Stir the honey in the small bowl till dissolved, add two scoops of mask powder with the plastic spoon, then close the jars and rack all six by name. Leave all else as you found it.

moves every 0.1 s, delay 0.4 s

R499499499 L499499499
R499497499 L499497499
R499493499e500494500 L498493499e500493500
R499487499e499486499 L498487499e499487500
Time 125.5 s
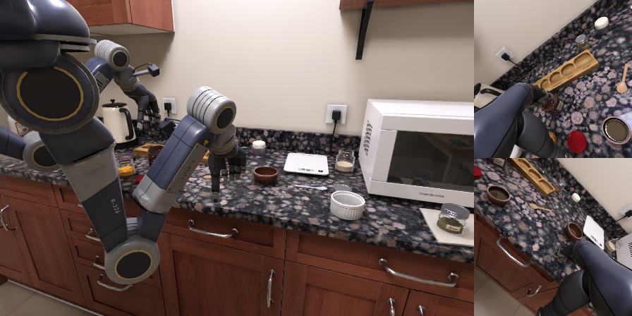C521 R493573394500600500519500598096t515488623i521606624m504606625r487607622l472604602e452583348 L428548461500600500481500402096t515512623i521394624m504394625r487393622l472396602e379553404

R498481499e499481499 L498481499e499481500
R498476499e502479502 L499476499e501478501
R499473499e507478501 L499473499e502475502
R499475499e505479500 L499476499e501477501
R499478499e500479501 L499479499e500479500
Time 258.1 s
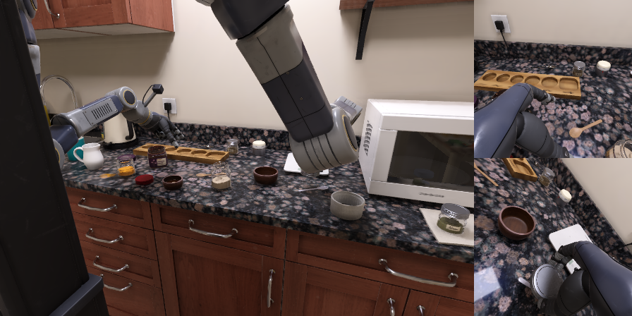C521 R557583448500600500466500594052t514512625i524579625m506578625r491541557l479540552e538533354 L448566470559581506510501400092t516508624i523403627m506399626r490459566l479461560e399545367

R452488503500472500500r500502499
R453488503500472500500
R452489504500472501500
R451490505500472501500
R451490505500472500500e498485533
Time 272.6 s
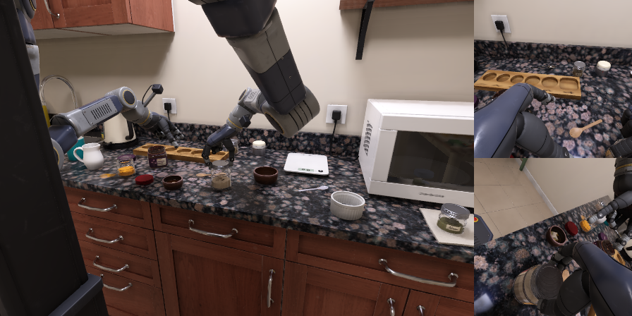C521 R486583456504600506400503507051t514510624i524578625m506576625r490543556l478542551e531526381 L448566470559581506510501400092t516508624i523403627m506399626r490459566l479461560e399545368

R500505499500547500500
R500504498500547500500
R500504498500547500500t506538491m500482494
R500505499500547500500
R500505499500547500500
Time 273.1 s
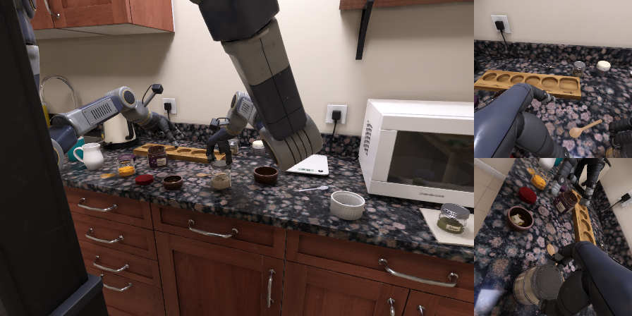C521 R487583456507600501437503578051t513511624i524578625m506576625r490543556l478542551e524538363 L448566470559581506510501400092t516508624i523403627m506399626r490459566l479461560e399545368

R500505498500547500500
R501505498500546500500e493496520
R500505498500543500500
R500505498500539500500t507539491m500483495
R499504498500531500500
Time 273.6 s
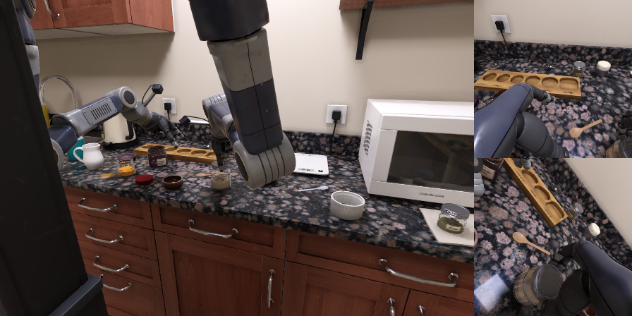C521 R488583456505600496518503598051t513510624i524578625m506576624r490543556l478542551e513542361 L448566470559581506510501400092t516508624i523403627m506399626r490459566l479461560e399545368

R500504498499523500500
R500504499499514500500
hold
hold
hold
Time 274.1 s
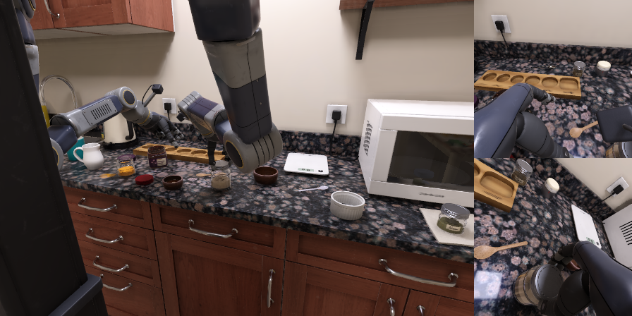C521 R488583455501600494573503568051t514510624i524577625m506575624r490543556l478542551e509539373 L448566470559581506510501400092t516508624i523403627m506399626r490459566l479461560e399545368

R499499498
R499493498
R500486499
R501480500
R500480498
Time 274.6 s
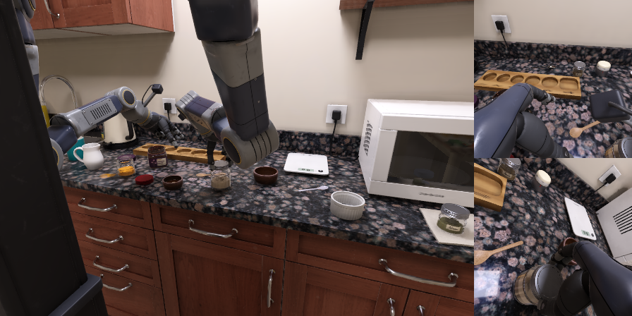C521 R488583455501600493576504565051t515510624i524578625m506575624r490543556l478542551e509538374 L448566470559581506510501400092t516508624i523403627m506399626r490459566l479461560e399545368

R500483498
R500490499
R500496499
hold
hold
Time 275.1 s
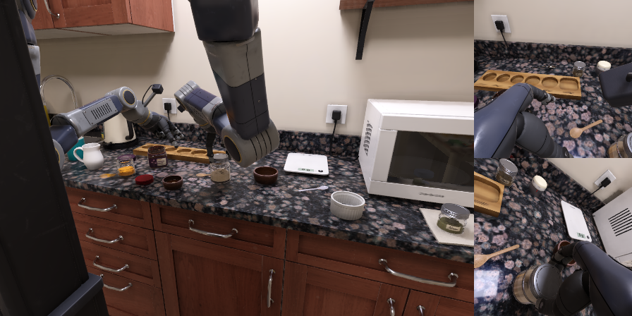C521 R488575455501600493576504565051t517510624i524578626m506575624r490543556l478542551e509537375 L448566470559581506510501400092t516508624i523403627m506399626r490459566l479461560e399545367

Rt501539491i498481496
R500499499500498500500 Lt500502499i500492498m500496500
R499498499500491500500
R498497500501483500500
R498496500501476500500e510504487
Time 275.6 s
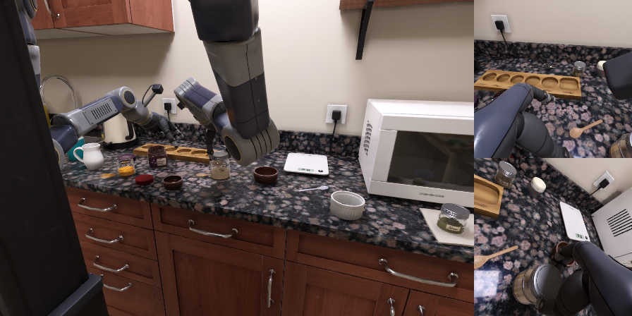C521 R488574455501600493576504565051t517510624i524578625m506575624r490543556l478542551e509537375 L448566470559581506510501400092t516508624i523403627m506399626r490459566l479461560e399545367

R497495500500473500500
R497495500500472500500
R497496500500471500500
R497496500500471500500
R497496500500471500500
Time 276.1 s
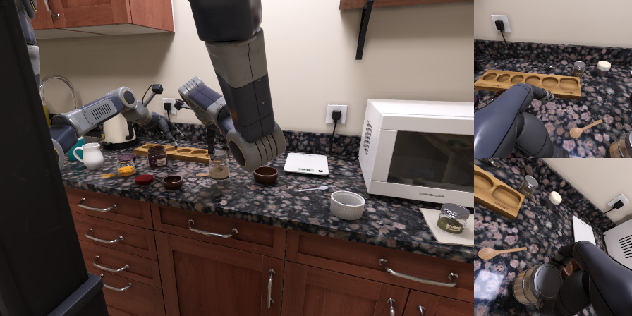C521 R487573455504600494550503586051t516510624i524578625m506575624r490543556l478542551e513539370 L448566470559581506510501400096t516510623i523397625m506395626r490459566l479461560e399545367

R498496500501471501500
R498496500501471501500e512498496
R497496500500471500500
R497495501500471500500t501539491
R496495501500471500500
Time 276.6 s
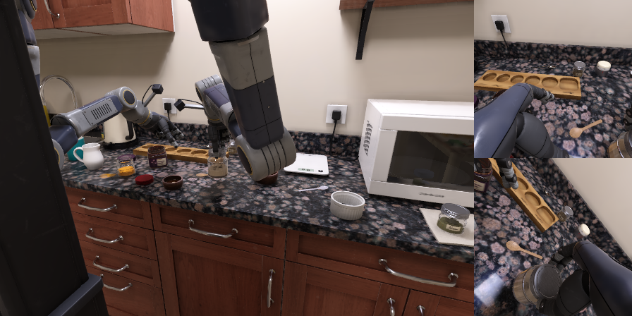C521 R486571456506600497498504600051t516510624i524578625m506575625r490543556l478542551e516540363 L448566470559581506510501400096t516510623i523397625m506395626r490459566l479461560e399545367

R497495501500471500500
R497495500500471500500
R496495500500471500500
R496496500500471500500
R497496500500471501500 L501500498500501499500
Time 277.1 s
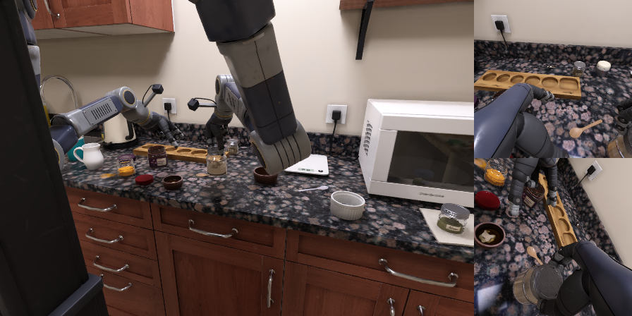C521 R484569457507600500446504584051t515510624i524578625m506576625r490543556l478542551e524537367 L448566470559581506510501400096t516510623i523397625m506395626r490459566l479461560e399545367

R497496500500471501500 L505504496499503492500
R497495500500471500500 L509508494498506484500
R497495500500471500500 L513510493498508478500
R498495500500471500500e503479526 L515511492498509475500
R498495500500471500500 L515510493498509474500
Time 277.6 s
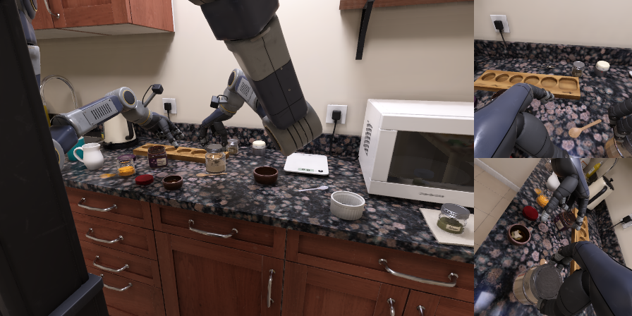C521 R482568458506600504410503543051t515510624i524578625m506576625r490543556l478542551e530530377 L450566470563578504507500400096t516510623i523397625m506395626r490459566l479461560e400545367

R497495501500472500500 L516509493498509473500
R496496501500475500500 L518509492498510473500
R497496501500481500500 L520508491499510474500
R498497500500490500500 L523508491499508478500
L526508492499505483500
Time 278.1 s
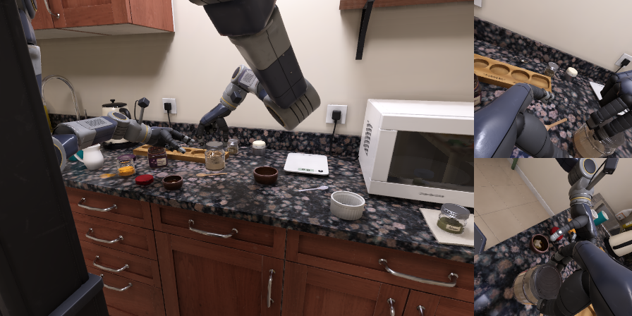C521 R481566459503600506401504490051t515510624i524578625m506576625r490543556l478542551e530519390 L459571466590543489489496401096t516510623i523397625m506395626r490459566l479461560e400545368

L527506492499502491500
R501499498500500500500 L526504493
L523502493
R500499498 L519501493500500500500
L511500495
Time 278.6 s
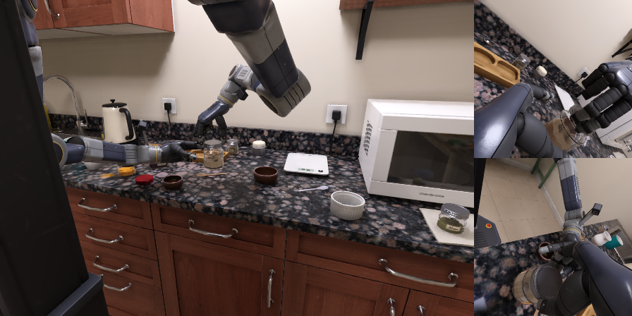C521 R480565460502600506404503473051t515510624i524578625m506576625r490543556l478542551e528516395 L472575462597509476476500403096t516510623i523397625m506395626r490459566l479461560e394545379

hold
hold
hold
hold
hold
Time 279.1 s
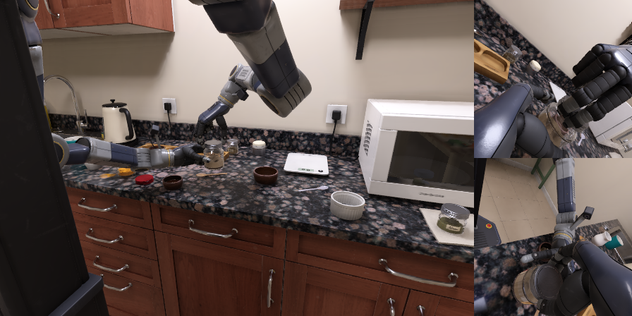C521 R480565459501600506404503472051t515510624i524578625m506576625r490543556l478542551e528516395 L481576459597509476476500403096t516510623i523397625m506395626r490459566l479461560e394545381

hold
hold
Lt499487501i500507500m500508500
Lt499484501i500511500m500511500
Lt500486501i501511500m500511500
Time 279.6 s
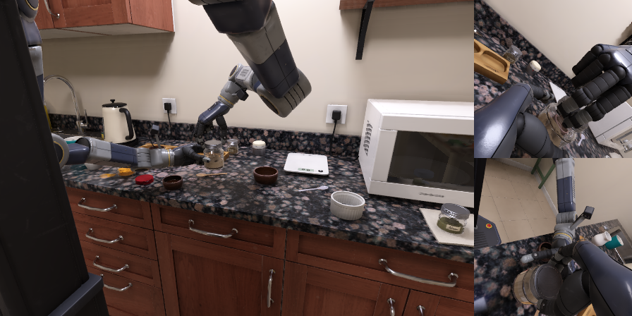C521 R480565459502600506404503472051t515510624i524578625m506576625r490543556l478542551e528516395 L480576459597509476476500403096t516510623i523397625m506395626r490459566l479461560e394545381

Lt500488500i501510500m500511500
Lt500499500i500512500m500512500
Rt504539491i497481496m500483494 Li500511500m500512500
Lt500498500i500499500m500500499
Lt500481499i500502500m500502499r500500499l500500499
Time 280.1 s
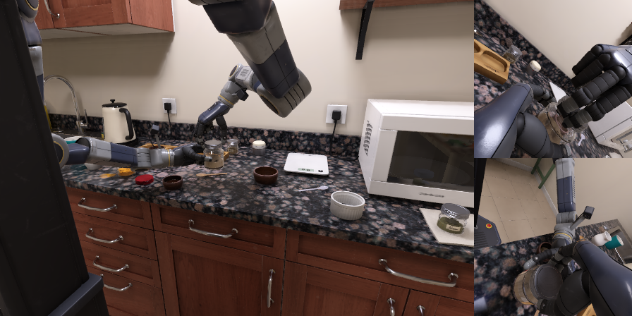C521 R480565459502600506404503472051t514510624i524578625m506576625r490543556l478542551e528516395 L480576459597509476476500403069t515494625i524410626m506409626r490459566l479461560e394545381

Lt501467496i499508500m500508498r500500497l500500497
Lt503461493i498517499m500516497
R500499498500504500500 Lm499518497r500500497l501500497
R500499499500513500500 Lt504463492i499520498m499519496r500500497l501499497
R501499499500523500500
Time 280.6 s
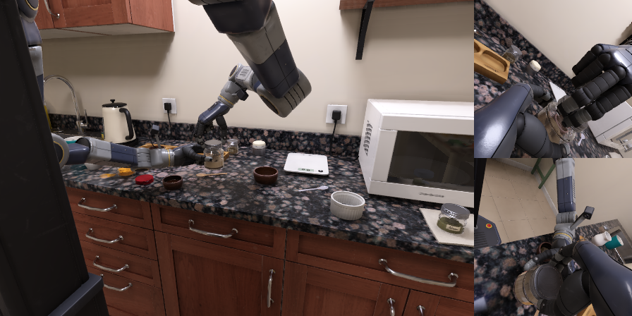C521 R480565459502600506404503472051t515510624i523578625m506576624r490543556l478542551e528516395 L481576459597509476476500403063t514491624i524413626m506413625r490459565l479461559e394545381

R501499499501532501500e510518474 Lr500500497l500500498
R502498499501539501500 Li498519498l500500498
R503498498501544501500 Lr500499497l500500498
R503499498501546501500
R502499498501546501500 Lr499499498l500499498
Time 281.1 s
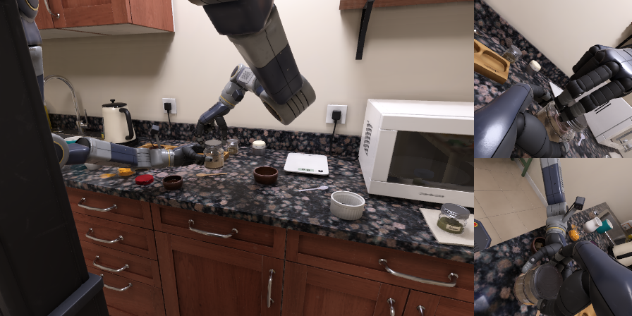C521 R481565460503600506400503504051t515510624i523578625m506576624r490543556l478542551e531521387 L480576459597509476476500403062t514491625i524414626m506413625r490459560l479460554e394545381

R502499498501547501500 L498499500
R502500498501547501500
R502500497501546500500 Lr500499499l500499499
R501500497500546500500
R501500498500545501500
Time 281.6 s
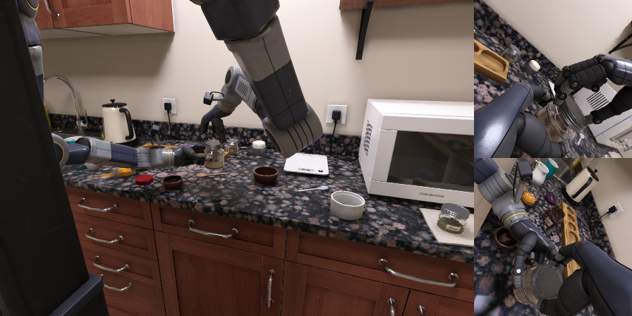C521 R482565460505600504436500577051t515511624i523578625m506576624r490543556l478542551e527534370 L481576459597509476476500403062t514491625i524414626m506414625r490458557l479459551e394545381

R500500497501541500500e487500511
R501499497501536499500
R501499497500529500500t510537492i498480496m500480494
R501499497500524500500
R501499497500519500500t516537492m499479493
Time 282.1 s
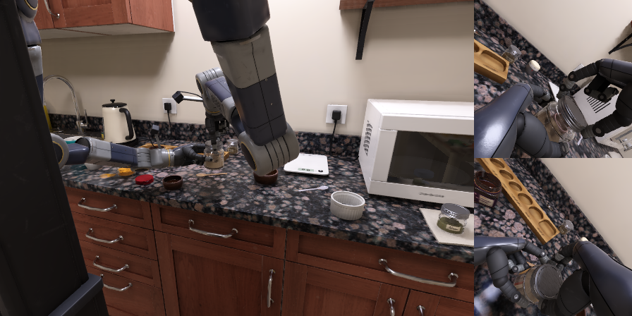C521 R483565459504600501513499599051t511511624i524578625m506577625r490543556l478542551e516539368 L481576459596509475475500403062t514491624i523414626m506414625r490458556l478458551e394545381

R501499498500513500500
Rt519538492m497479493
hold
R501499498499503500500t520538491i495480495
Rt521538491
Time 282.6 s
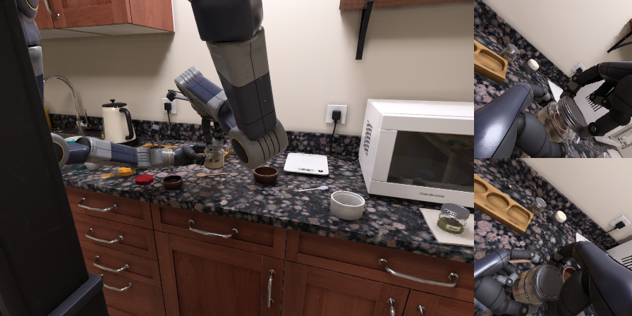C521 R483565459504600500549498587051t507512624i526577625m509578625r490543556l478542551e512538373 L481575459596509474474500404062t514491624i524414626m506414625r490458556l478458551e393545382

R500499498
R500499498500497500500
R500499499500489500500
R500499499500488500500
R500499498500494500500 Lt507462492r500499500
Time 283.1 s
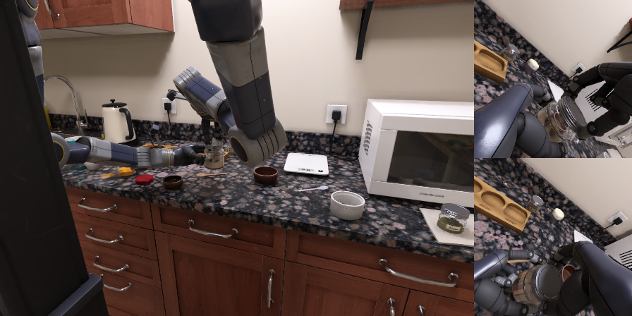C521 R483565458504600500550498586051t510511624i525578625m507577625r490543556l478542551e512537374 L481575459596509474473500404062t513491624i524414626m506414625r490458556l478458551e393545382

hold
hold
hold
Lt503480498i499509500m500510499
Rt509539490m499482493 Lt499500500i500501500m500501500
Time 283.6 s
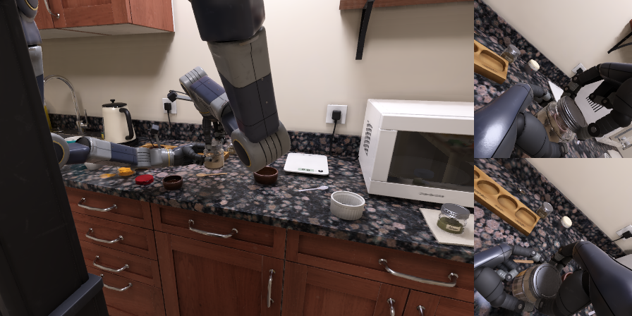C521 R483565459504600500536498593051t518510625i524578625m506575624r490543556l478542551e514538371 L480575459596509474474500403062t513491624i524414626m506414625r490457556l478458551e393545382

Lt500501500i500499500m500499500
Rt505540490m500484494 Lt500502500i500497500m500497500
Rt499539491i499480496 Lt501502500i500496500m500496500
Rt496539491m500486496 Lt502508500i500492500m500493500r500501502l500501501
R500498499t495539491 Lt503516499i500485499m500486500r500500504l501502505
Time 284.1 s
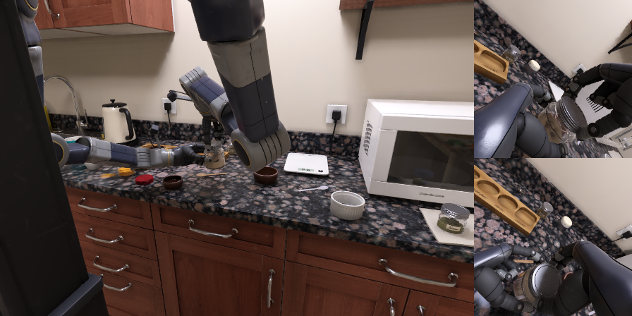C521 R483565459504600500537498593050t524510625i522578625m505573623r490543556l478542551e514538371 L480575459596509475475500403066t512494624i524414626m506413626r490457556l478458551e394545381

Rt494539491 Lr500501504l500501504
Lt501506500i500495500m500494500r500503504l501502504
Lm500499499r500503504l500501504
L495499500t500498501r500501505l501501504
Rt498539491m501484494 L485498503
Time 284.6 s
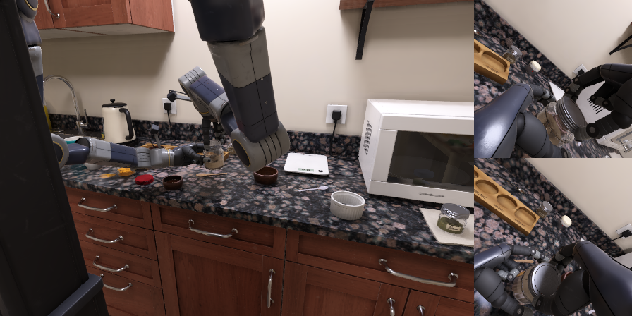C521 R483565458504600500538498593051t522510625i522578625m505574624r490543556l478542551e513538371 L480575459597509476476500403096t515509623i524398625m506398626r490458560l478460554e394545381

L475497505
L468497506l500500501
R503499503 L469490506
R511500512500499500500 L476479505
R520502523500498500500t499539491 L486474503
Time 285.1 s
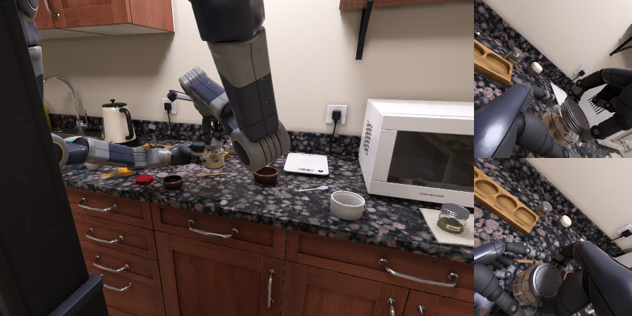C521 R483565459504600500538498593051t518510625i523578625m506575624r490543556l478542551e513538371 L475575461597509476476500403096t515509624i524398626m506397625r490460565l479461559e394545379

R528505532501498501500 L495476501
R532505537501498501500e514487518 L500483500
R534504537501498501500e514485520 L501492499
R530503531501498501500e511486517
R522502522501498501500
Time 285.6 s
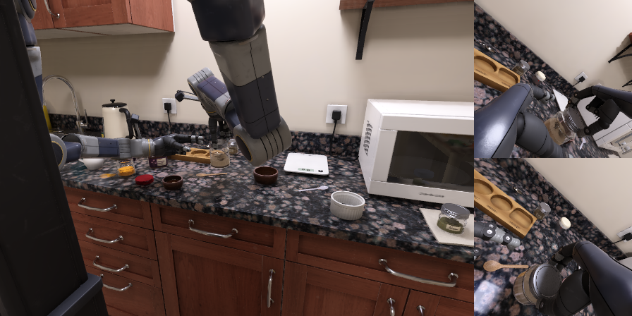C521 R491567468504600500535498593051t515510625i523578625m506575624r490543556l478542551e516536375 L464565464597509476476500403096t515509624i524398626m506397625r490460566l479461560e396546376

R512500513
R504499504
hold
R500498498501500500500
L500499499
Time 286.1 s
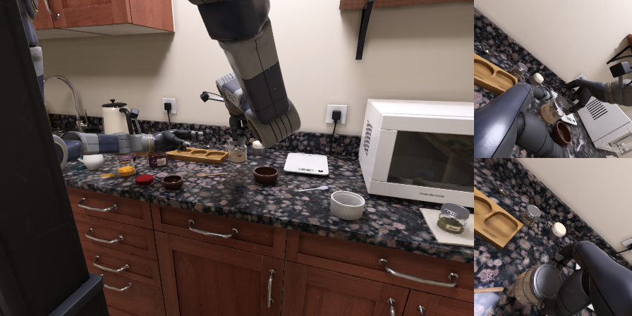C521 R504569483502600501532499595051t514510625i523578625m506576624r490543556l478542551e521529384 L464564464597509476476500403096t515509624i524398626m506397625r490460566l479461560e396546375

R500499499
Rt503538491
B501503500
B503511500
B505522499
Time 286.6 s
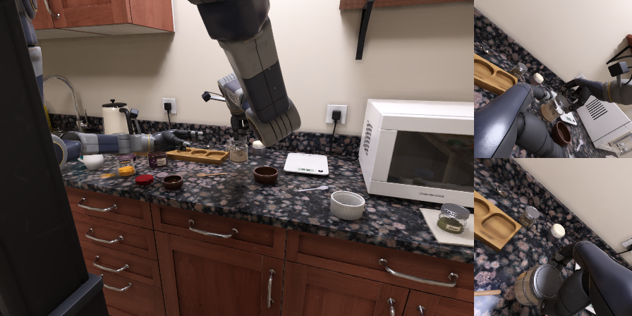C521 R504569484502600502532498595051t514510625i523578625m506576624r490543556l478542551e521529383 L464564464597509476476500403096t515509624i524398626m506397625r490460566l479461560e396546375

B508533499
B511543499
B513551498
B515557498
B515559498
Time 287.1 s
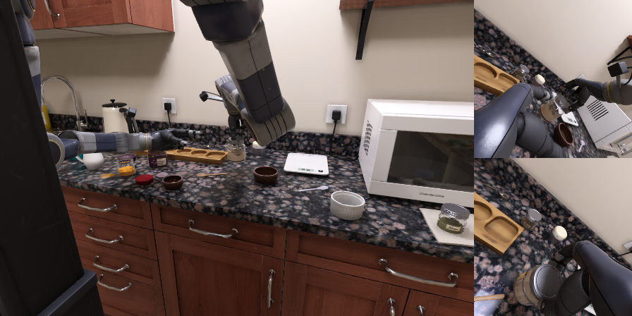C521 R498569488502600502533498594051t514510624i523578625m506576624r490543556l478542551e513529388 L458563468597510476476500403096t515509624i524398626m506397625r490460566l479461560e388546380

B515558498
B514556498
Rt504539491 B513551498
B511544498
B509536499
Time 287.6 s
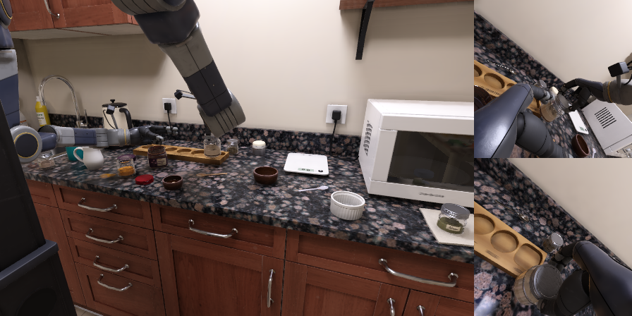C521 R472569505502600501533498594051t514510624i523578625m506576624r490543556l478542551e488529405 L431564486596509475475500403096t515509624i524398626m506397625r490460566l479461560e363546398

B507525499
B504513499
hold
hold
hold
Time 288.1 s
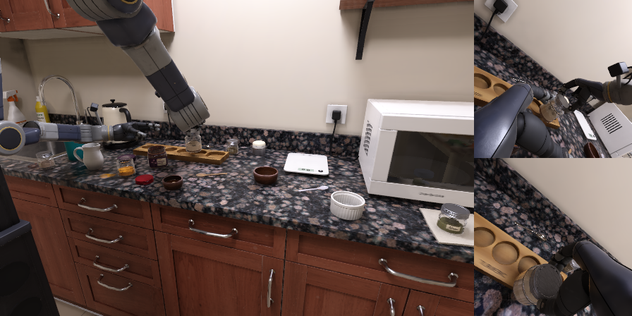C521 R453569518503600501534498594051t515510625i523578625m506575624r490543556l478542551e469530417 L412564499596509475475500403096t515509624i524398626m506397625r490460566l479461560e344546411

hold
hold
hold
hold
hold
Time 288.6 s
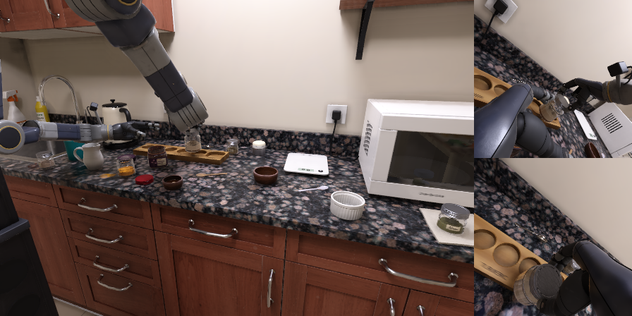C521 R454569517502600502534498594051t515510625i523578625m506575624r490543556l478542551e468530417 L413563498596509475475500403096t515509624i524398626m506397625r490460566l479461560e343546411

hold
hold
hold
R502499507500497500500
R505499516500493500500
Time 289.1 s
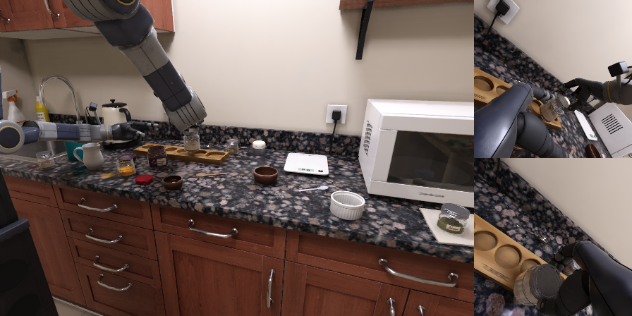C521 R453569518502600502534498594051t515510625i523578625m506575624r490543556l478542551e468529418 L413564499596509475475500403096t515509624i524398626m506397625r490460566l479461560e343546411

R508497522500489500500
R510496525501488500500
R509496522501490500500
R506497516501492500500
R503497508
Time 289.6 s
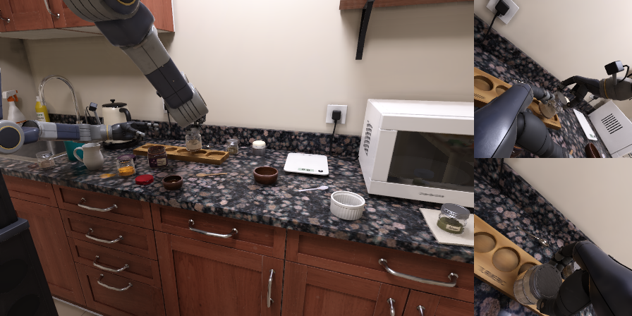C521 R455569524502600501525498597051t515510625i523578625m506575624r490543556l478542551e469526422 L413564499596509475475500403096t515509624i524398626m506397625r490460566l479461560e343546411

Rt502539491
hold
hold
hold
R499509499498500501500
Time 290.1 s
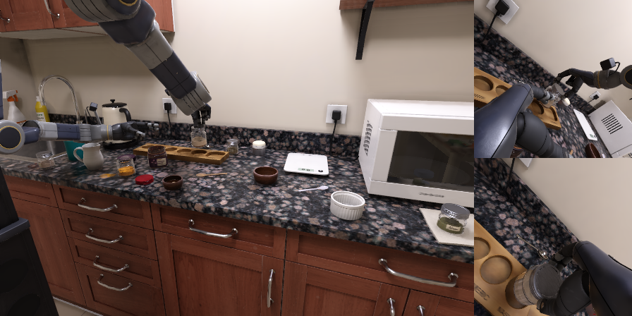C521 R458568532502600502513498599051t515510625i523578625m506575624r490543556l478542551e470521427 L413564499596509475475500403096t515509624i524398626m506397625r490460566l479461560e343546411

R499517499497501501500
R499516499498504500500
R499511499499509500500
R499509499500513500500
R500508498500515500500
